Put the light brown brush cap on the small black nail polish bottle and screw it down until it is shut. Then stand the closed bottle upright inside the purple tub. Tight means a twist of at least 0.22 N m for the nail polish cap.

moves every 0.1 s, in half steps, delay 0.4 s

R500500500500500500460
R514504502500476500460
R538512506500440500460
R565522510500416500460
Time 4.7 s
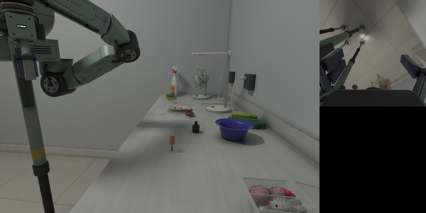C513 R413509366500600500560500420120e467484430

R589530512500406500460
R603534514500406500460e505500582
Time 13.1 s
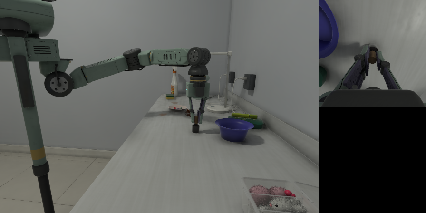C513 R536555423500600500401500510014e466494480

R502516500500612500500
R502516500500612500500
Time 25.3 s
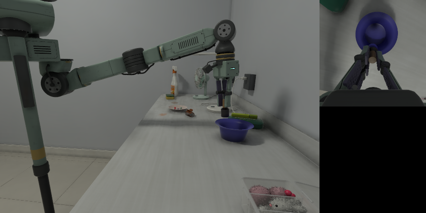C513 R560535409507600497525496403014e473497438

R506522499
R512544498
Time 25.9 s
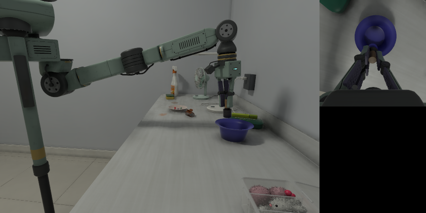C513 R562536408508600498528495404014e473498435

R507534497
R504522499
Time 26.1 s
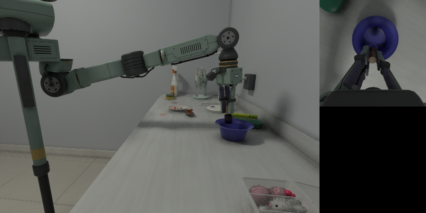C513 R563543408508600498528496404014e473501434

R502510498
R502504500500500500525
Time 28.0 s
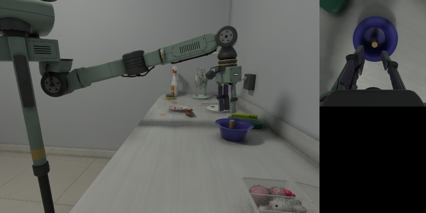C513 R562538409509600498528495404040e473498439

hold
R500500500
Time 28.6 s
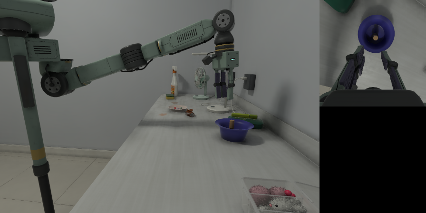C513 R559527409509600498528495404040e472493438

hold
hold
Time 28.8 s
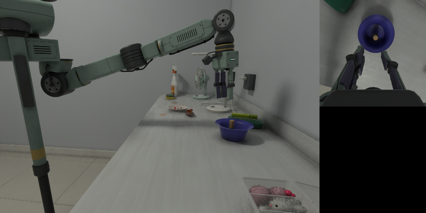C513 R559527409509600498528495404040e472493438

hold
hold
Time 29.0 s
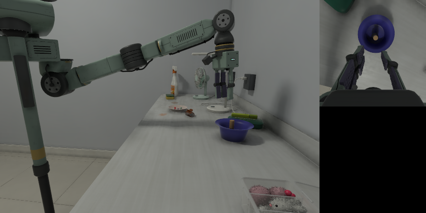C513 R559527409509600498528495404040e472493438

hold
hold
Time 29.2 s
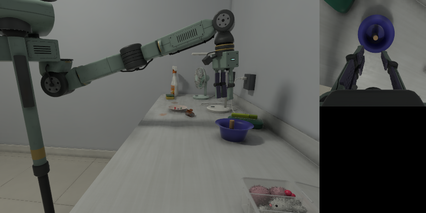C513 R559527409509600498528495404040e472493438

done
